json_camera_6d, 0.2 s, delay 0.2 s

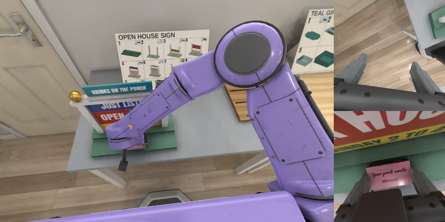R -134 125 612, -6 30 95, 99 -8 9, 88. L -571 -91 399, 0 56 83, 85 43 -29, 94. Base. Head -6 56. Camera 1382, 0 -56 -83
{"right": {"position": [-0.134, 0.125, 0.612], "rotation": [-0.101, -0.950, 0.294, 0.993, -0.078, 0.090], "gripper": 0.088}, "left": {"position": [-0.571, -0.091, 0.399], "rotation": [0.520, -0.708, 0.478, 0.854, 0.430, -0.292], "gripper": 0.094}, "base": [0.000, 0.000, 0.000], "head": [-0.103, 0.977]}

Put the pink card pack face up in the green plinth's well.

{"right": {"position": [-0.135, 0.129, 0.619], "rotation": [-0.112, -0.932, 0.345, 0.993, -0.096, 0.061], "gripper": 0.078}, "left": {"position": [-0.570, -0.091, 0.399], "rotation": [0.519, -0.708, 0.478, 0.854, 0.430, -0.292], "gripper": 0.094}, "base": [0.000, 0.000, 0.000], "head": [-0.103, 0.977]}
